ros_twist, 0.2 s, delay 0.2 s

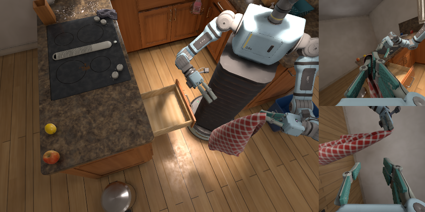R 447 -123 1216, 45 86 -24, 37 7 93, 60. L 467 103 1285, 14 -99 -1, -94 -13 -33, 2. Camera 923 -159 1970, -39 -20 -90, -45 89 0

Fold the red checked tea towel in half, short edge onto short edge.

right_twist: {linear: {x: -0.008, y: 0.011, z: 0.031}, angular: {x: 0.26, y: 0.26, z: 0.03}}
right_gripper: {position: 0.060}
left_twist: {linear: {x: -0.051, y: 0.008, z: -0.009}, angular: {x: 0.03, y: 0.02, z: -0.23}}
left_gripper: {position: 0.000}
